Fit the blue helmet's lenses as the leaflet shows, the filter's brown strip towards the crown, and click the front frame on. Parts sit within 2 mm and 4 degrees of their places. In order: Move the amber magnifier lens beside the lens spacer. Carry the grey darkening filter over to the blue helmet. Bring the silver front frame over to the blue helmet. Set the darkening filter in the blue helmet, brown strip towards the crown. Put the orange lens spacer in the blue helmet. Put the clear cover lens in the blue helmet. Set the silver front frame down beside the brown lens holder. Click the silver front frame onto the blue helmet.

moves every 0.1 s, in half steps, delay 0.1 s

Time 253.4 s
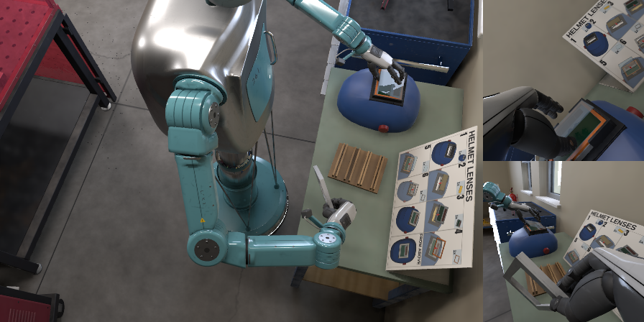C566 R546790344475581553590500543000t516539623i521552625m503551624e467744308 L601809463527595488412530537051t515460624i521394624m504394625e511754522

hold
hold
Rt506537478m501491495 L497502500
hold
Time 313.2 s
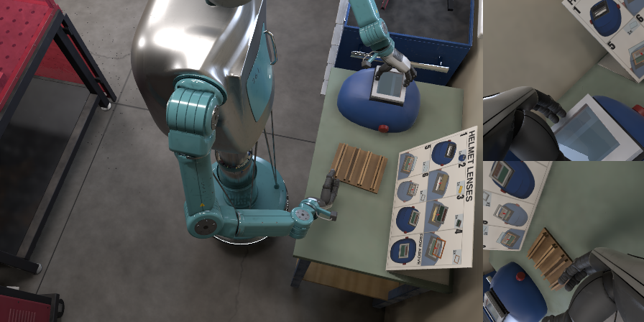C566 R554811373540493591527596496051t515514625i521580625m504579625e461760328 L609808460502600499403502526079t515500624i521406625m504405625e551720518

Lt499517497i500482494m500488497
Lt499526491i500475489m500476491
Lt501528485i500475486m500473488
Lt500520486i500480487m500477487
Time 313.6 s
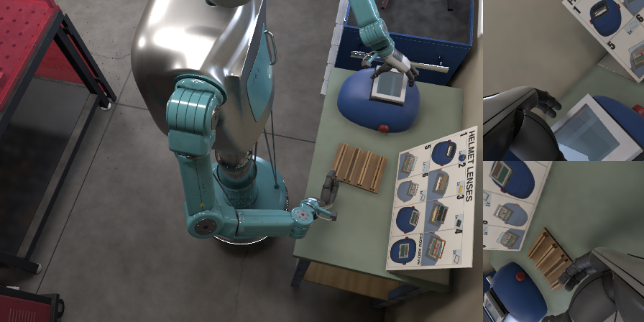C566 R554811373540493591527596496051t515514625i521580625m504579625e461760328 L609808460502600499403502526096t514520619i521385618m504388620e551720518

Lt498511490m500486491
Lt500506494
hold
Lt501497503i500504503m500504503
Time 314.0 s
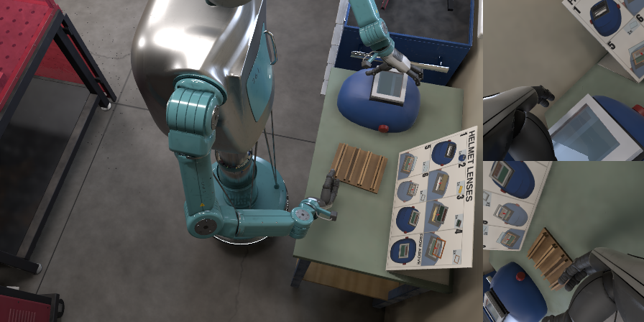C566 R554811373541493591527596496051t515514625i521580625m504579625e461760328 L609808460502600499403502526096t514536607i521370607m504370609e551720518

L500504500t500489509i500510508m500510508
L500508500t500488509i500513510m500513510
L500512500t500489507i500512509m500511508
L500514500i500505504m500506504
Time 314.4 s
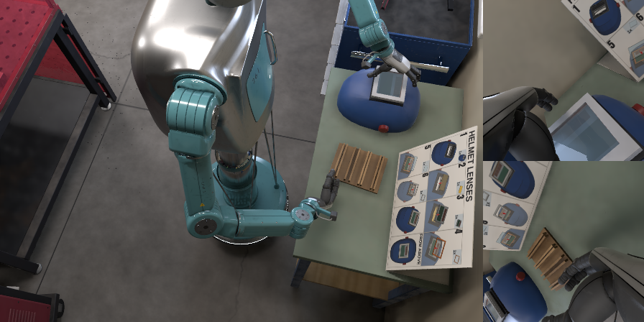C566 R554811373540493591527596496051t515514625i521580625m504579625e461760328 L609809461502600499403502526096t515526615i521381616m504380617e551720518

L500516500t500499502i500501500m500501500
L500514500t500504498i500503501m500502501
L503510500i500502501m500501501
L501508498t500500499
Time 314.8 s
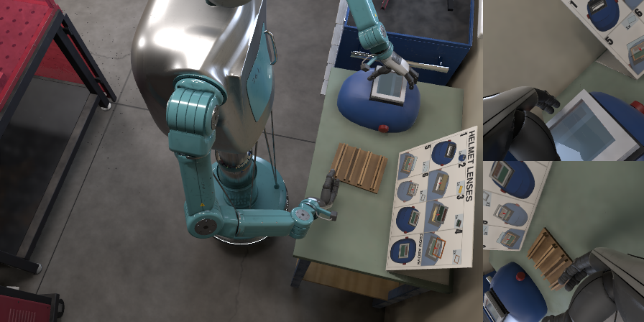C566 R554811373541493591527596496051t515514625i521580625m504579625e461760328 L609812461502600499403502526096t515525617i521385618m504385620e551722516

Lt500496502
Lm500501500
Lt500496501i500503501m500502500
Lt500499500i500499500m500500499
